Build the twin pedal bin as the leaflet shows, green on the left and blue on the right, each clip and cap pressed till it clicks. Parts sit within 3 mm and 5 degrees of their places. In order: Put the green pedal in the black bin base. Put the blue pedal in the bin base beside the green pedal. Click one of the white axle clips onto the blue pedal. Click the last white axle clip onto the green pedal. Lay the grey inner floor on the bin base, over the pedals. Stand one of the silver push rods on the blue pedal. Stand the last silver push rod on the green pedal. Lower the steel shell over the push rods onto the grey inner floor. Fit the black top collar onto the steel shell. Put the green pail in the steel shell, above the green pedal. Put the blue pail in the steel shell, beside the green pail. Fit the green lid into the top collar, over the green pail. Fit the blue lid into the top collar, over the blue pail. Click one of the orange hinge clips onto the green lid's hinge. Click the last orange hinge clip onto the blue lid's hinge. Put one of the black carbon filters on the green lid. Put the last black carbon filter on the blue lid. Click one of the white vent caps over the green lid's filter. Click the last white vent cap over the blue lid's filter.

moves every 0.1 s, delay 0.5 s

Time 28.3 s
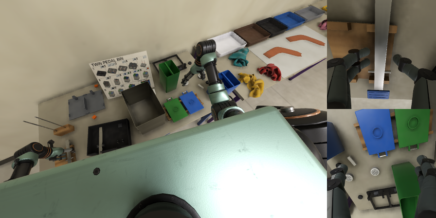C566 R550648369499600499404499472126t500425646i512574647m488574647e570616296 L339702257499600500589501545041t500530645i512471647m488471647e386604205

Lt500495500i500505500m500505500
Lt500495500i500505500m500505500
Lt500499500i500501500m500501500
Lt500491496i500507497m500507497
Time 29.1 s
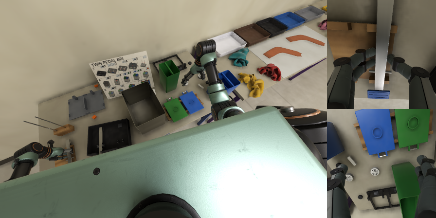C566 R550648369499600499404499472126t500425646i512574647m488574647e570616296 L339702257499600500589501545018t500518646i512482647m488482647e386604205

Lt500479490
Li500518493
hold
hold
L501491499
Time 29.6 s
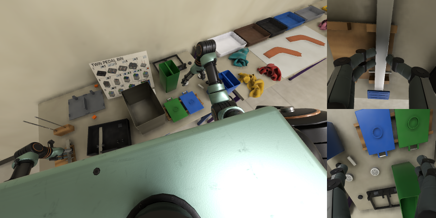C566 R550648369499600499404499472126t500425646i512574647m488574647e570616296 L339702257499600500589501545016t500516645i512483646m488483646e386604205

L501483499
L500471498
L502464499
L512464503500501500500
L524470507500502499500
L534482510500503499500
L539493513500503499500
L542498514500503500500
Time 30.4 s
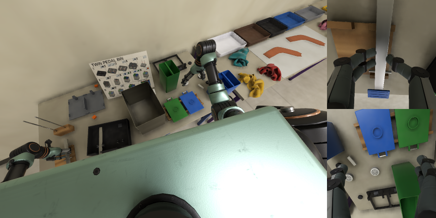C566 R550648369499600499404499472126t500425646i512574647m488574647e570616296 L339696256499600500589501545016t500516645i512483646m488483646e383599201

L542498515500504500500
L543498513500504499500
L543498513500503499500
L542498513500503500500
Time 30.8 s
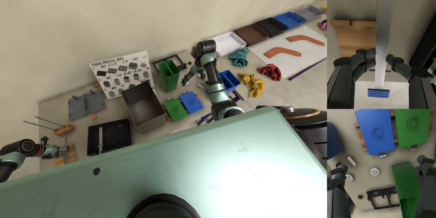C566 R550648369499600499404499472126t500425646i512574647m488574647e570616296 L349684260499600500591501542016t500516645i512483646m488483646e379590194

L544499514500504500500
L544499514500504500500
L544498514500503500500
L543497514500503500500
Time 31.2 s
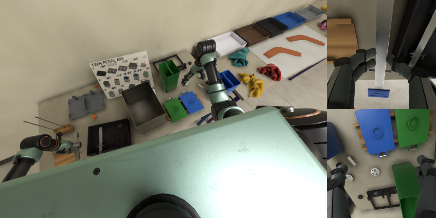C566 R550648369499600499404499472126t500425646i512574647m488574647e570616296 L364684265500600500592500538016t500516645i512483646m488483646e383596193

L542498514500504499500
L542498514500504499500
L541498513500503500500
L540498513500503500500
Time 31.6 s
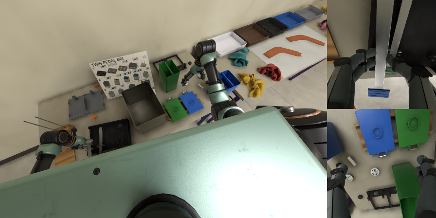C566 R550648369499600499404499472126t500425646i512574647m488574647e570616296 L382684271499600500594500534016t500516645i512483646m488483646e395608194

L539498513500503500500
L536499513500503500500
L529499511500503500500
L520500507
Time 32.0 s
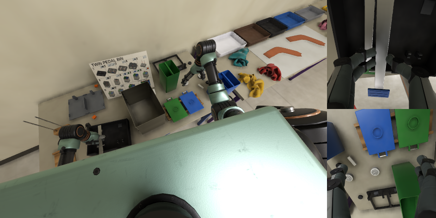C566 R550648369499600499404499472126t500425646i512574647m488574647e570616296 L399684277500600500596500529016t500516645i512483646m488483646e412620198

L513499503500501500500
L506499500
hold
L500499499
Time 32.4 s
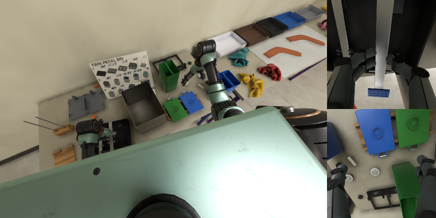C566 R550648369499600499404499472126t500425646i512574647m488574647e569616296 L415684283500600500597500525016t500516645i512483646m488483646e433627205

hold
hold
hold
L500499499
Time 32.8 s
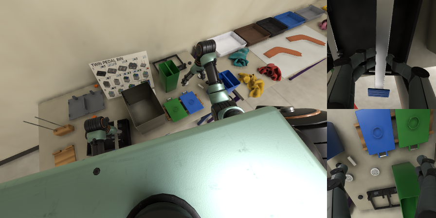C566 R550648369499600499404499472126t500425646i512574647m488574647e569616296 L421684285500600500597500523016t500516645i512483646m488483646e442628208

L500500499
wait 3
L500500499
L500502499499500500500
L500504499
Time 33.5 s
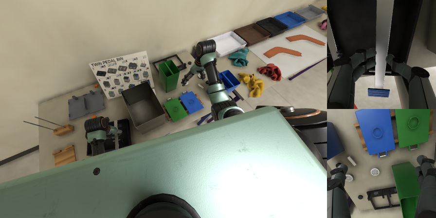C566 R550648369499600499404499472126t500425646i512574647m488574647e569616296 L421684285500600500597500523016t500516645i512483646m488483646e442628208

L501505500498500500500
L501505499
L500504499499500500500
L500505499499500500500
L500505499
L500505499499500499500
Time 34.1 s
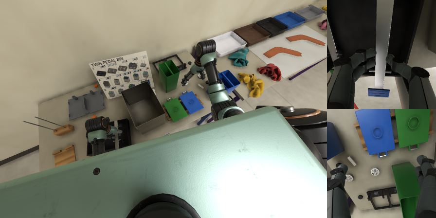C566 R550648369499600499404499472126t500425646i512574647m488574647e569616296 L421685285500600499597500523016t500516645i512483646m488483646e442628208

L500505499
L500505499499500500500
L500504499
L500504499
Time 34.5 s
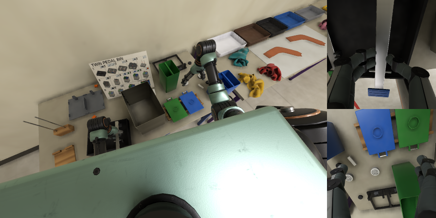C566 R550648369499600499404499472126t500425646i512574647m488574647e569616296 L421688285500600497597501523016t500516645i512483646m488483646e442628210

L500505499
L500505499
L500505499
L500504499
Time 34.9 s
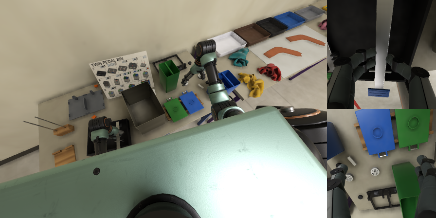C566 R550648369499600499404499472126t500425646i512574647m488574647e569616296 L422691285500600495597501523016t500516645i512483646m488483646e442628211

L500504499
L501504499
L501505499
L501505499
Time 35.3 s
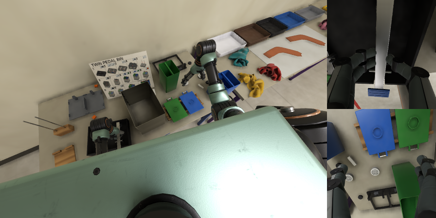C566 R550648369499600499404499472126t500425646i512574647m488574647e569616296 L421693285500600495597501523016t500516645i512483646m488483646e442628211

L500504499
L500503499
hold
hold
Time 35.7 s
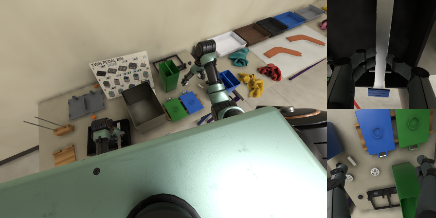C566 R550648369499600499404499472126t500425646i512574647m488574647e569616296 L422696285500600495597501523016t500516645i512483646m488483646e442628211

hold
L499499500
hold
L499500500
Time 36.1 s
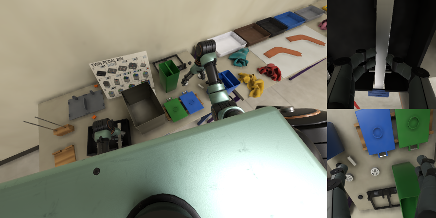C566 R550648369499600499404499472126t500425646i512574647m488574647e569616296 L422698285500600495597501523016t500516645i512483646m488483646e443628211

L499500500
L499501501
L499501501
L499501500
L499502500
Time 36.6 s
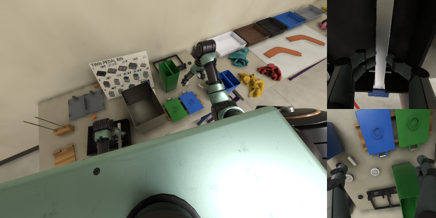C566 R550648369499600499404499472126t500425646i512574647m488574647e569616296 L422698285500600495597501523016t500516645i512483646m488483646e442628212

L500502499
L500502499
L501502499
L501502499
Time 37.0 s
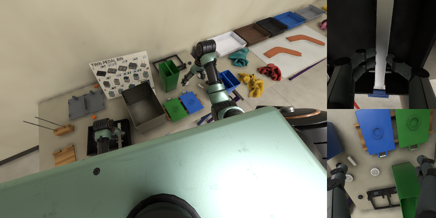C566 R550648369499600499404499472126t500425646i512574647m488574647e569616296 L421699286500600495597501523016t500516645i512483646m488483646e442628212

L500502499
L499502499
L499502498
L500501499
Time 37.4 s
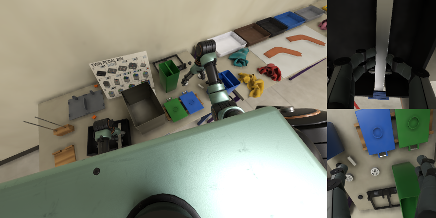C566 R550648369499600499404499472126t500425646i512574647m488574647e569616296 L421700286500600495597501523016t500516645i512483646m488483646e442628213

L500501499
hold
hold
L500501499
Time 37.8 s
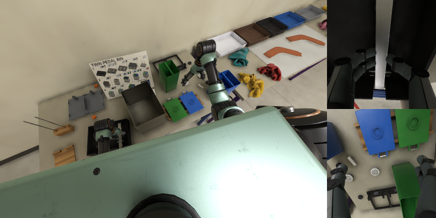C566 R550648369499600499404499472126t500425646i512574647m488574647e569616295 L421702286500600495597501523016t500516645i512483646m488483646e442629213

hold
L500499499
hold
hold
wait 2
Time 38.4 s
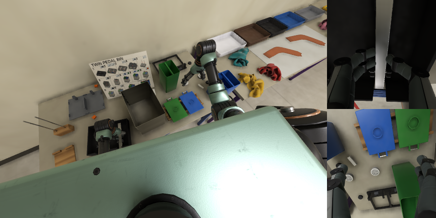C566 R550648369499600499404499472126t500425646i512574647m488574647e569616296 L421702286500600496597501523016t500516645i512483646m488483646e441629213

hold
Lt500482492i500516494m500517493
Lt500492497i500508498m500508498
Lt500501500i500499500m500499500
Lt500502500i500498500m500498500
Lt500502500i500497500m500497500
Lt500503500i500496500m500496500
Lt500509500i500492500m500492500
hold
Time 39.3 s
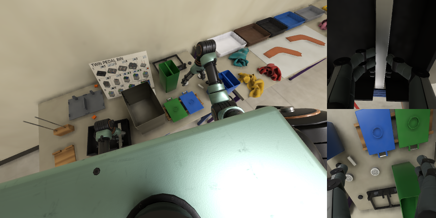C566 R550648369499600499404499472126t500425646i512574647m488574647e569616296 L421702286500600495597501523018t500518645i512483646m488482647e442629213

Li500495500m500495500
Lt500503500
hold
Li500499500
hold
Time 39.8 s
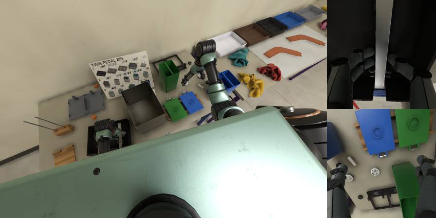C566 R550648369499600499404499472126t500425646i512574647m488574647e569616296 L421702286500600495597501523028t500522645i512478647m488477647e442629213

hold
L500492499501500500500
L500482499
L500471499502500501500
L499462500503500501500
L497458507
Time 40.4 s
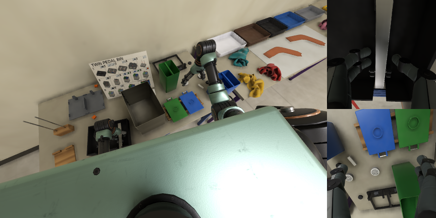C566 R550648369499600499404499472126t500425646i512574647m488574647e569616296 L421702286500600495597501523039t500529645i512472647m488473647e442629213

L494458517502500500500
L490462528
L487469533500501500500
L486473536
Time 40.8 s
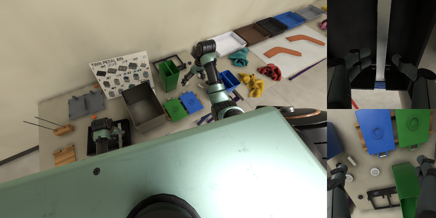C566 R550648369499600499404499472126t500425646i512574647m488574647e569616296 L421693286499600498597501523039t500529645i512472647m488473647e442628211

L486473536500501500500
L485474536
L485474536500501500500
L485474537
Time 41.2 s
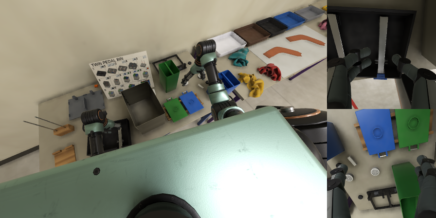C566 R550648369499600499404499472126t500425646i512574647m488574647e569616296 L418677295499600501597501523039t500529645i512472647m488473647e439629216

L485474538500501500500
L485475538
L485476537501501500500
L487477532
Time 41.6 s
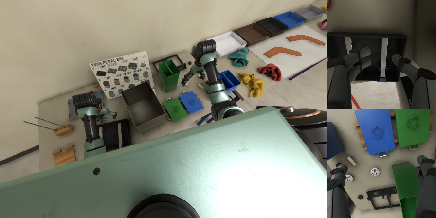C566 R550648369499600499404499472126t500425646i512574647m488574647e569616295 L411665312499600500598501521039t500529645i512472647m488473647e431627237

L491481525
L494486517
L496490511
L497494505
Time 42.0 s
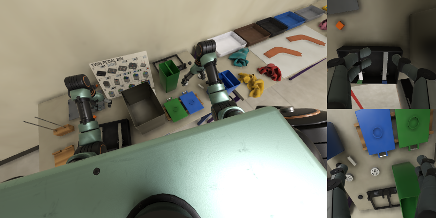C566 R550648369499600499404499472126t500425646i512574647m488574647e569616295 L405656326499600500598501520039t500529645i512472647m488473647e427622251

L499497501500501500500
L500499499
hold
L500499499
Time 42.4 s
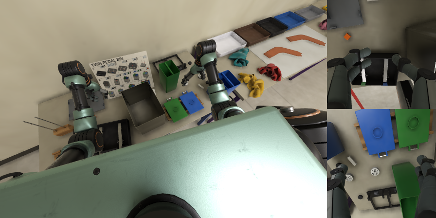C566 R550648369499600499404499472126t500425646i512574647m488574647e570616295 L402649336499600500598501520039t500529645i512472647m488473647e424615262

R500494499e499494501 L500494499e500494501
R500485499e499486501 L500486499e500486501
R500477499e499479502 L500477499e500479501
R500474498e499477502 L500474498e500477502
R500475498e499477502 L500475498e500477502
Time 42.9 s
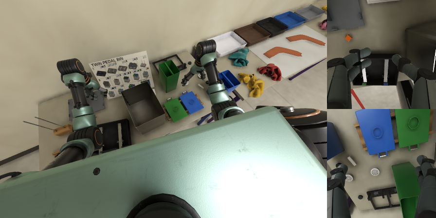C566 R550648369499600499404499472126t500425646i512574647m488574647e570616295 L401649338499600500598501519039t500529645i512472647m488473647e423614264

R500479499e498478501 L500479499e500478501
R500487500e498483500 L500487499e501483500
R500496499
hold
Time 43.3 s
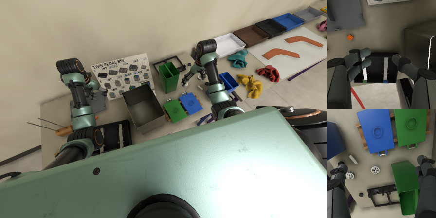C566 R550647369499600499404499472126t500425646i512574647m488574647e570617295 L401648338499600500598501519039t500529645i512472647m488473647e423615264

hold
hold
hold
B501498501
